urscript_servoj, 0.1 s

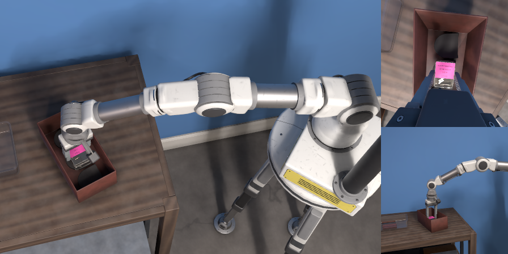R joints -37 76 -9 41 3 60 61, 607 365 49, 11 -6 -99, -46 -89 0, 48. Torso joints 395. Camera 107 865 1485, 17 -45 -88, -86 -50 9
servoj([-0.6479, 1.3340, -0.1568, 0.7072, 0.0485, 1.0470, 1.0675])
rq_move(101)
set_torso([0.395])

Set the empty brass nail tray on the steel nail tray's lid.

servoj([-0.6476, 1.3411, -0.1564, 0.7044, 0.0486, 1.0422, 1.0678])
rq_move(120)
